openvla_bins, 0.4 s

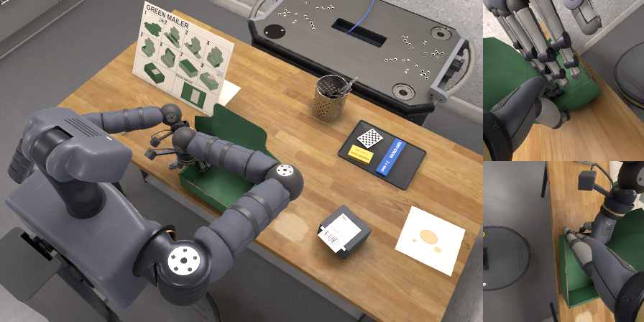R -166 74 1364, 14 88 46, -24 -42 88, 29, tips 56 104 75, 26 141 100, 4 153 102, -18 145 97, -40 123 85. L -154 18 1528, 1 55 83, -80 -50 34, 20, tips 15 -31 123, 20 -65 125, 4 -66 124, -12 -64 121, -28 -83 110. Base. Camera 2063, 0 -55 -83

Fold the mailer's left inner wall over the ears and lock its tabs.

128 128 128 128 128 128 77 128 128 128 128 128 128 128 128 128 128 128 128 128 128 128 129 126 123 128 128 128 5 129 126 127 128 131 127 128 131 128 128 128 128 128 128 128 128 128 128
